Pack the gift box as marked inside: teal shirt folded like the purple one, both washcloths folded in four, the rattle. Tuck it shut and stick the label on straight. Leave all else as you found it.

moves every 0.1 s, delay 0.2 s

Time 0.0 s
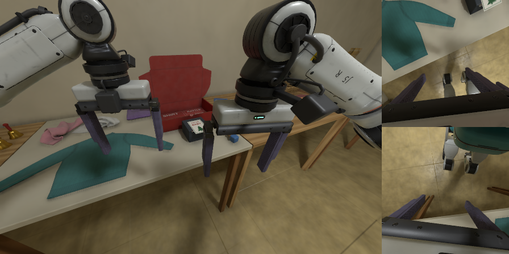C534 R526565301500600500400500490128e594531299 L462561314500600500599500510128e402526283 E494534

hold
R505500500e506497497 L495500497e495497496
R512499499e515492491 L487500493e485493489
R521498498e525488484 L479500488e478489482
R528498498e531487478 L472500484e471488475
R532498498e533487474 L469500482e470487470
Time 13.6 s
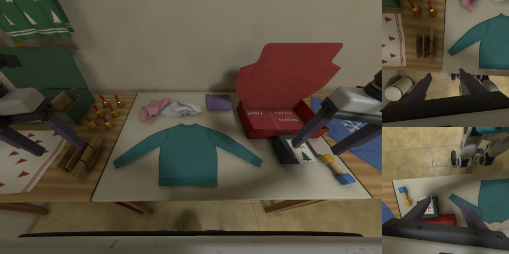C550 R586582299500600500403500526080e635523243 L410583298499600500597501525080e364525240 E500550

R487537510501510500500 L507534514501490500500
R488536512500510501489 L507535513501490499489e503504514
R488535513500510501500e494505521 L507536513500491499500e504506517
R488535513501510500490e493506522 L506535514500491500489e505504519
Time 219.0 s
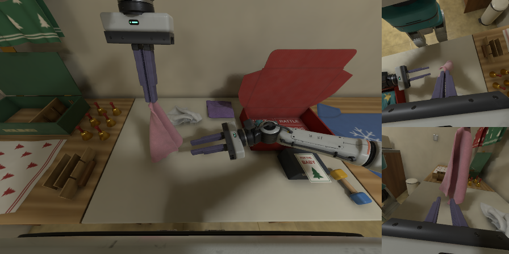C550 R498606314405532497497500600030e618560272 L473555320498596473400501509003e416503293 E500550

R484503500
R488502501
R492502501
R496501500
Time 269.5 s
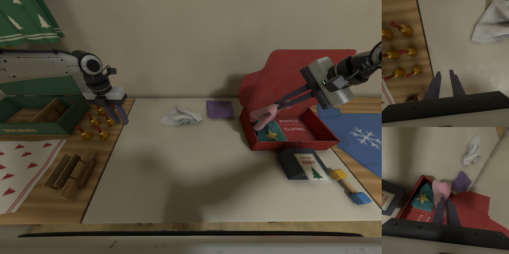C550 R587580347481588544463452579009e634526249 L421610349499600500600501499028e390520284 E500550

R534500510502508500500
R534500509501508501500
R534501509501509501500
R534501509502509500500
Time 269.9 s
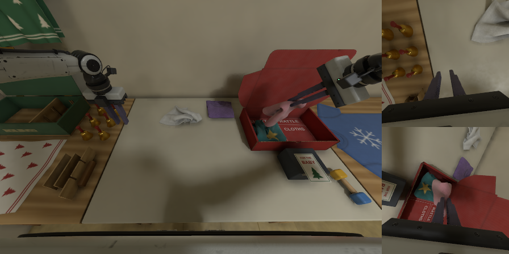C550 R602580351486586548473450582009e635528247 L421610349499600500600501499028e390520284 E500550

R533500509502509500500
R533500509502508500500e500498499
R532500510501508500500
R532500510501509500500
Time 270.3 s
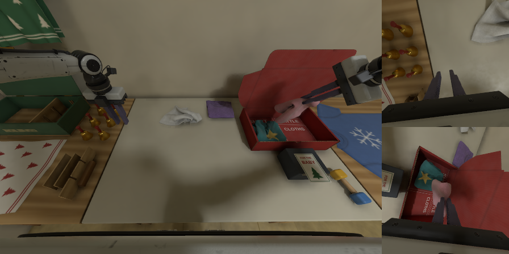C550 R617581355491585551484448584009e635529246 L421610349499600500600501499028e390520284 E500550

R532504508501508500500
R531507508502506500500
R529509507502506500500
R526510506501505500500
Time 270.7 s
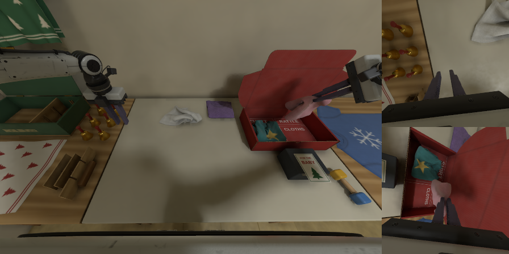C550 R632582359497585553494447584009e635529248 L421610349499600500600501499028e390520284 E500550

R520508505501504500500
R514506503501503500500
R507503501
hold
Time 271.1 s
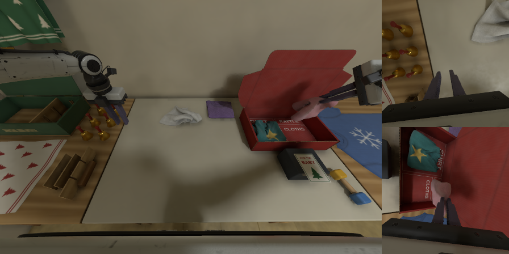C550 R642586361500584555499445584009e634529249 L421610349499600500600501499028e390520284 E500550

hold
hold
hold
hold
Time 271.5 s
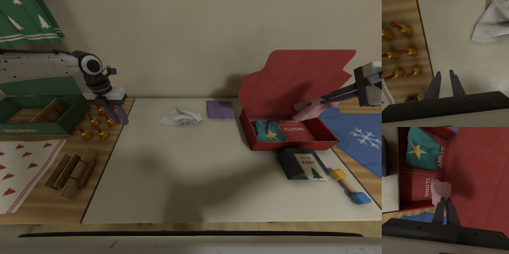C550 R643587361501584555500445584009e634530250 L421610349499600500600501499028e390520284 E500550

hold
hold
hold
hold
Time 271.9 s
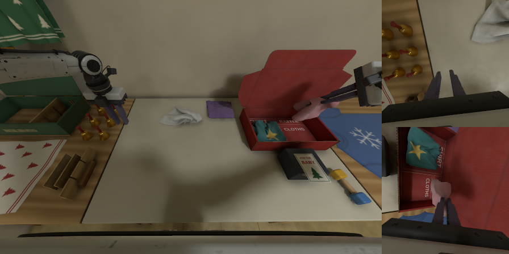C550 R643587361501584555500445584009e634530250 L421610349499600500600501499028e390520284 E500550

hold
R500503502
R501508504501501500500
R501512506
R500515507502501501500
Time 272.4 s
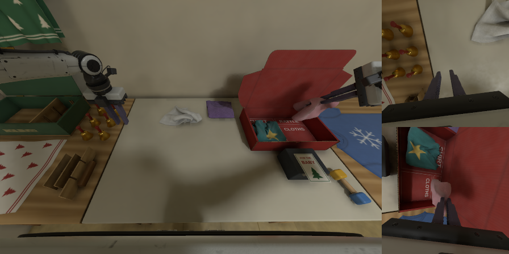C550 R643588362501584555500445584009e634530250 L421610349499600500600501499028e390520284 E500550

R499516505
R500516504502500500500
R500517503
R500518501501500500500
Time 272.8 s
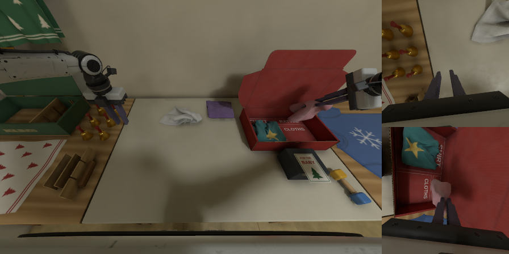C550 R643594364501582557501443582009e634531252 L421610349499600500600501499028e390520284 E500550

R500517501502500500500e499500501
R500517501503500500500e501502500
R500516500e500503499
R501518498502501501500e501505499
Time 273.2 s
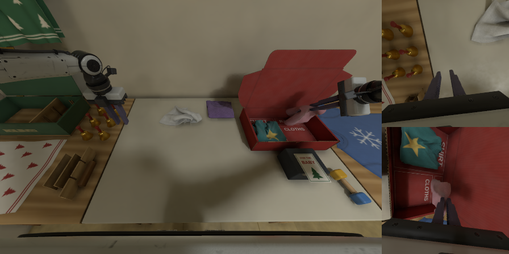C550 R643601365501581559500441581009e633532252 L421610349499600500600501499028e390520284 E500550

R501515497
R501514494500500500500
R500512490499500500500
R500512487498500500500
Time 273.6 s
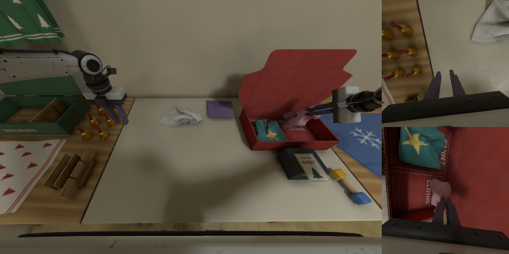C550 R643609364500580560501440580009e634534252 L421610349499600500600501499028e390520284 E500550

R500514486498500500500
R500515487498500500500
R501515487496500500500
R501514486494500500500
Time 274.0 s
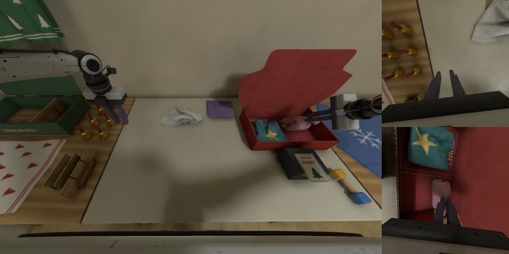C550 R643615359501582558501442582009e635535249 L421610349499600500600501499028e390520284 E500550

R500515486493500500500
R500515486493500500500
R500515487493500501500
R500514487493501501500
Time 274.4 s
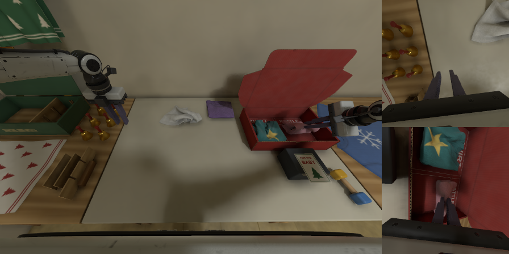C550 R643621353501586551500449586009e635536249 L421610349499600500600501499028e390520284 E500550

R499513487491501500500
R500512487489500499500
R500511488489500500500
R500509488489500500500
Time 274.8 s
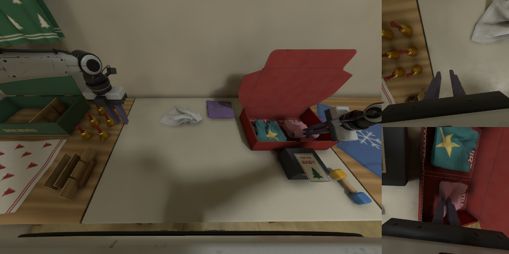C550 R643627347500591540501460591008e634536252 L421610349499600500600501499028e390520284 E500550

R499508489489500500500
R499507491490500500500
R500505493492500500500
R500504495494500500500
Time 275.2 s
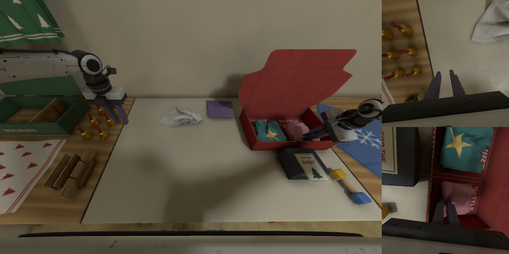C550 R643631342500597525501475597008e632536257 L421610349499600500600501499028e390520284 E500550

hold
hold
R500501499
hold
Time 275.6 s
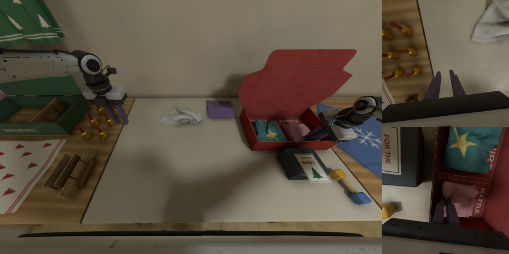C550 R643632341500598519501481598008e631537260 L421610349499600500600501499028e390520284 E500550

hold
R500501497497500500500
R500501496494500500500
R500501496493499500500e494497514
R499501496493499500500
R499500496493500500500
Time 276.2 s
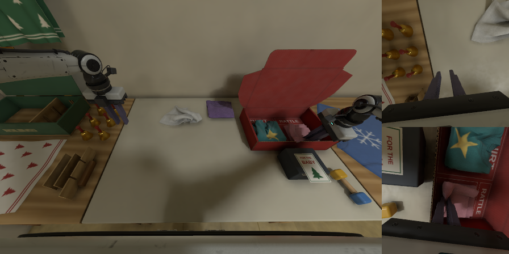C550 R643632340500599515501485599008e629536263 L421610349499600500600501499028e390520284 E500550

R499501496493500500500
hold
R500501499
R501501499499500500500
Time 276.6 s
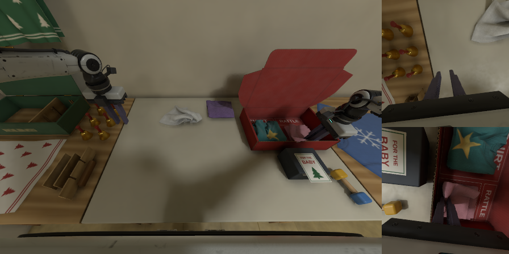C550 R642632338500600506500494600008e627536267 L421609349499600500600501499028e390520284 E500550

hold
hold
R500499500499500500505
R500498500497500500510
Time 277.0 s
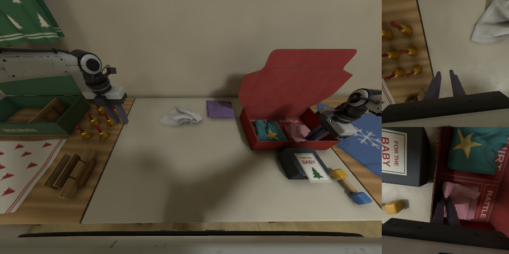C550 R643632338500600505500495600008e627536267 L421609349499600500600501499028e390520284 E500550

R500498500
R500497501498500500500
R500496501
R499496501499500500500
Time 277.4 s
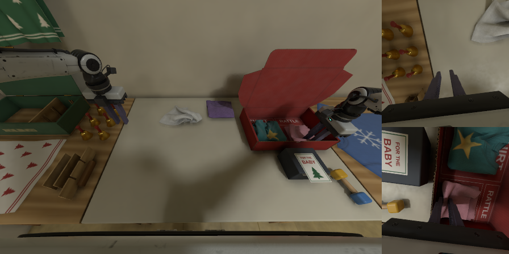C550 R643631338500600502500498600018e625536269 L421609349499600500600501499028e390520284 E500550

hold
R500499501499500500505
hold
R500500500500500500500
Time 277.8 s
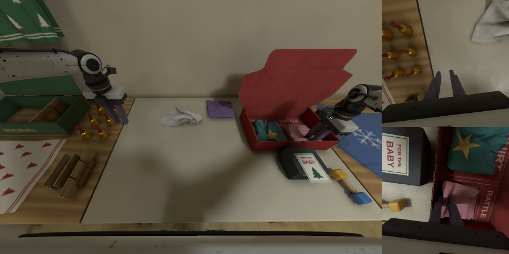C550 R642630338500600501500499600018e625536270 L421609349499600500600501499028e390520284 E500550

hold
R500500499500500500505
R500500500500500500497
hold
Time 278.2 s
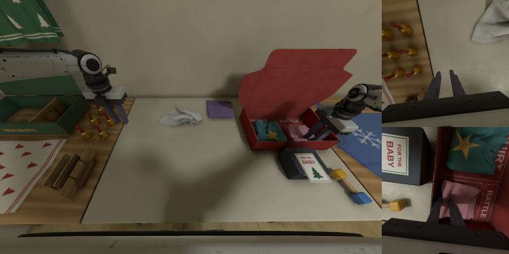C550 R643630338500600500500500600023e625536270 L421609349499600500600501499028e390520284 E500550

hold
hold
R499496500
R499490500
R500484500500500500504
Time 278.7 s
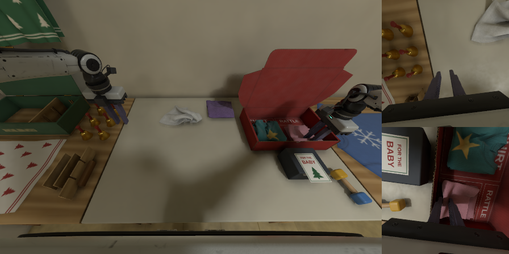C550 R643629338500600500500500600021e625535270 L421609349499600500600501499028e390520284 E500550

R500481501
R500480500
R499480500
R498480500501500500500
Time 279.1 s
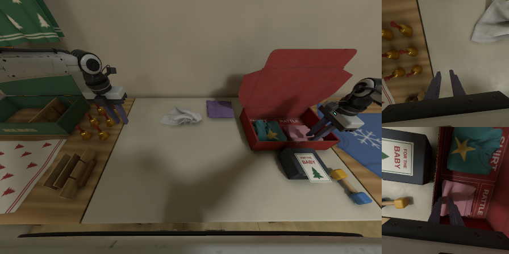C550 R642622339500600500500500600025e626532268 L421609349499600500600501499028e390520284 E500550

R497481501503500500500
R495481500503500500500
R492481500502500500500
R491483500502500500500
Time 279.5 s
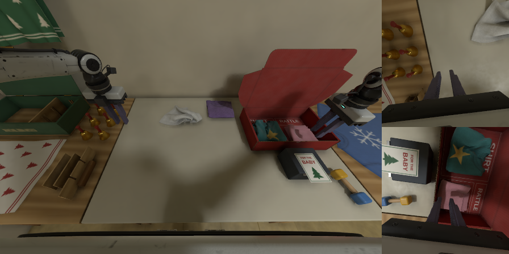C550 R641614339500600503500497600025e628529264 L421609349499600500600501499028e390520284 E500550

R490485500502500500500
R492488500502500500500
R494492500
R497496500
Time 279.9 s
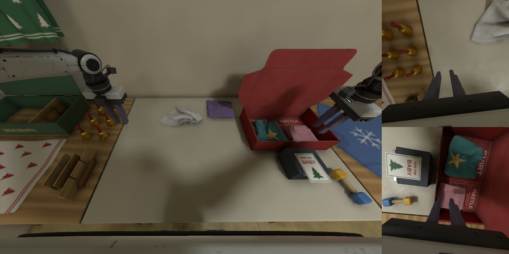C550 R637606339500600507500493600025e630527260 L421609349499600500600501499028e390520284 E500550

hold
hold
R497498499500500501505 L502500500500504500500
R494494498500500502503 L504500501500508500500
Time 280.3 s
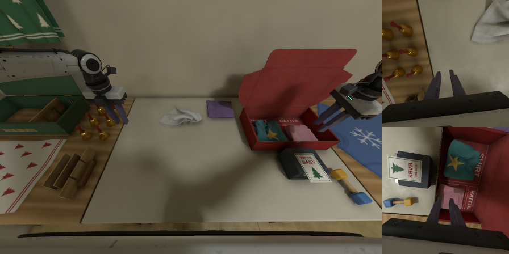C550 R636605339501600507500493600025e630527260 L421609349499600500600501499028e390520284 E500550

R491491497499500503500 L507500501500512501500
R489491496499500503505 L508500502501516501500
R487491496499500503500 L509501502500517500500
R486492495499500503503e501495497 L509501502500517500500
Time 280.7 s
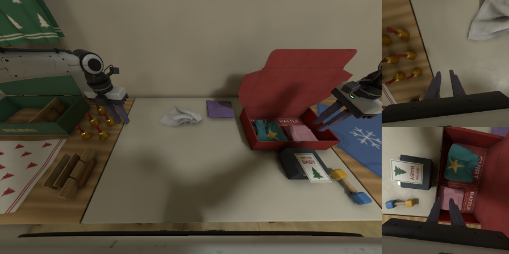C550 R633602338497600507501493600027e631526258 L424609350498600501599502485028e391520285 E500550

R484492495499500503500 L509500503501517501500
R484492495499500503500 L509499503501517501500
R484493495499500503500 L509500503500517501500
R484492496499500503503 L508500504500516500500
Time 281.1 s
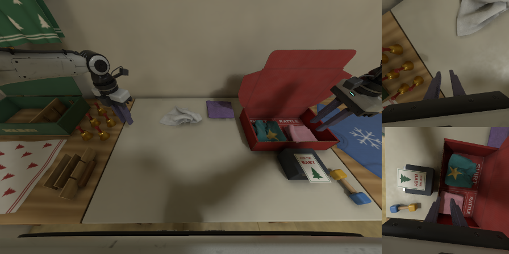C550 R627599335493600505501495600030e631525257 L427610351498600502592503460028e393521287 E500550

R484493496499500503500 L508500504500516500500e506499504
R483494495499500503500 L508500504501517501503e506499504
R482495495499500504500 L509500504501517501500e506500504
R481495495499499504500 L509501504500517500500e506500504
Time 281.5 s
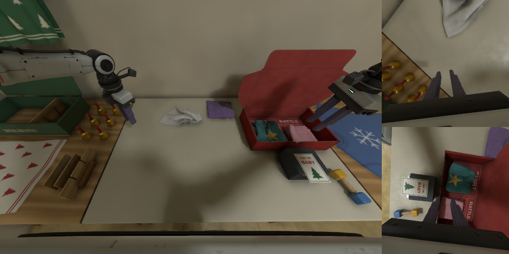C550 R620596334489599504501496600033e632525256 L431610352498600503578503438028e396522289 E500550

R481496495498500503500 L508501505500517500500e506500504
R480497495498500503504 L508500505501517501500e505502504
R480497496499500503500 L509500505501516501496e505504504
R480497496499500503505 L509501505500516501495e506504504
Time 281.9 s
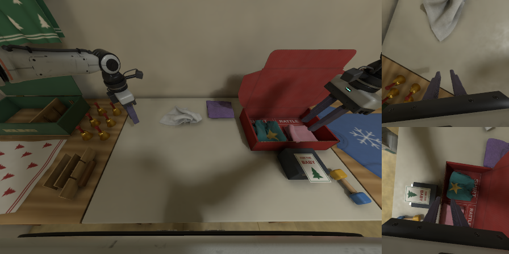C550 R611594331484599502501498600033e632525255 L435610354498600504559504420031e398522291 E500550

R479497495499500504500 L509501505500517500500e506503504
R479498495499500504500 L508500506501517500505e506501504
R478499494500500506500 L508500507502516500500e505500503
R477500494500500507503 L508501507502516500500
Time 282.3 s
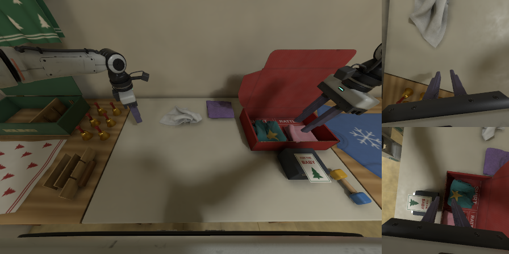C550 R602592329479598501501499600038e632524255 L439610356498600505537505407026e401523293 E500550

R477501494500500508500 L509503507502517500500
R476501494500500509500 L509504507502517500500
R475501494500500508500 L509504508502517499500
R475501494500499508504 L509504509502517499500
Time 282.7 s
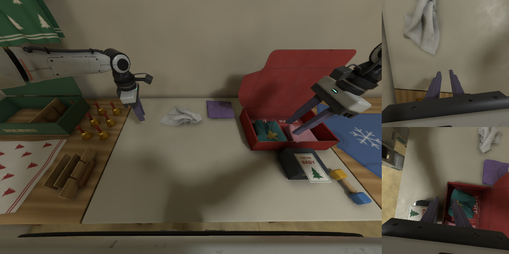C550 R592592327469595501501500600041e633526253 L442611360500600508512508401026e403525294 E500550

R474502494500499508500 L509505509502516500500
R473504494500500508500e501500497 L509506509502516500500
R472503493500500508500 L509506509502517500500
R471502493500500509503 L509507509502517500500
